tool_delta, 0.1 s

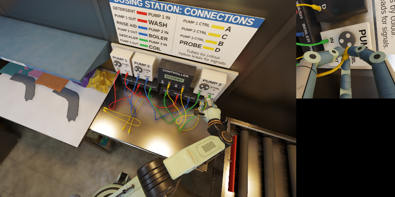R 315 710 375, 2 28 96, 73 -66 18, 10, tips 0 -13 146, 12 6 146, -11 7 147. Base. Camera 1909, -2 88 48, 100 2 0

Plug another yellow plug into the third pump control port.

R469514531491489503490t500503498i495498498m504498498
